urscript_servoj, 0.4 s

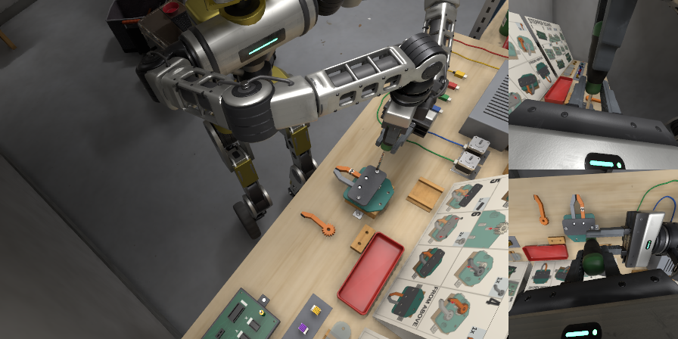R joints 107 -13 -95 66 -71 89 48, 397 144 245, 0 0 -100, -51 86 0, 30. L joints 62 76 -95 116 21 34 -138, 395 141 195, 34 -94 -1, -94 -34 0, 26. Torso joints 466. Base. Camera 661 -258 881, -49 14 -86, 50 85 -15
servoj([1.8757, -0.2295, -1.6602, 1.1605, -1.2331, 1.5459, 0.8378]) # right
rq_move(186) # right
servoj([1.0798, 1.3299, -1.6548, 2.0307, 0.3620, 0.5983, -2.4085]) # left
rq_move(194) # left
set_torso([0.466])
set_base([0.000, 0.000, 0.0000])

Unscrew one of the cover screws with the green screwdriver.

servoj([1.8739, -0.2291, -1.6593, 1.1603, -1.2300, 1.5457, 0.8375]) # right
rq_move(255) # right
servoj([1.0760, 1.3258, -1.6516, 2.0254, 0.3658, 0.6026, -2.4197]) # left
rq_move(159) # left
set_base([0.000, 0.000, 0.0001])
